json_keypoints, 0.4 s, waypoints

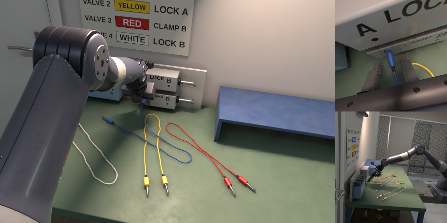R 809 7 55, 57 1 -82, 0 -100 -1, 34. Base. Camera 34 -210 555, 82 13 -56, 19 -98 6
{"arm": {"points": [740.6, 5.9, 153.8, 808.9, 33.9, 55.4, 809.0, -20.6, 55.1]}, "base": [0.0, 0.0, 0.000]}

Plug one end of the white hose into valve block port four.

{"arm": {"points": [697.7, 26.6, 187.8, 761.9, 63.6, 89.5, 769.8, 9.7, 89.5]}, "base": [-0.1, -0.2, 0.001]}
